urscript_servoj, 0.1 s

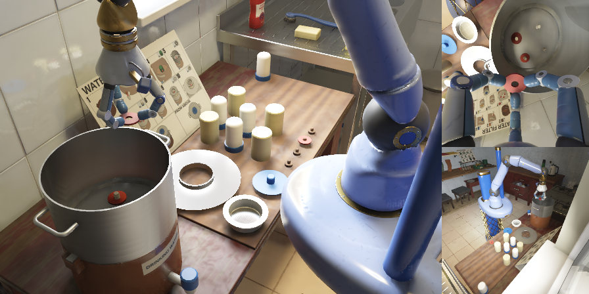R joints -47 22 -11 86 5 70 -11, 438 309 353, 3 4 -100, 69 72 5, 32, tips 0 -26 133, 21 12 132, -19 11 133. Torso joints 585. Base. Camera -144 671 805, 54 -57 -62, -73 -68 -1
servoj([-0.8235, 0.3771, -0.1948, 1.5002, 0.0907, 1.2227, -0.1896])
rq_move(198)
set_thumb([0.000, -0.026, 0.133])
set_index([0.021, 0.012, 0.132])
set_middle([-0.019, 0.011, 0.133])
set_torso([0.585])
set_base([0.000, 0.000, 0.0000])

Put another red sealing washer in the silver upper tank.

servoj([-0.8506, 0.4640, -0.1567, 1.3625, 0.0892, 1.2629, -0.1955])
rq_move(224)
set_thumb([0.000, -0.023, 0.131])
set_index([0.017, 0.010, 0.130])
set_middle([-0.016, 0.009, 0.131])
set_base([0.000, 0.000, -0.0001])
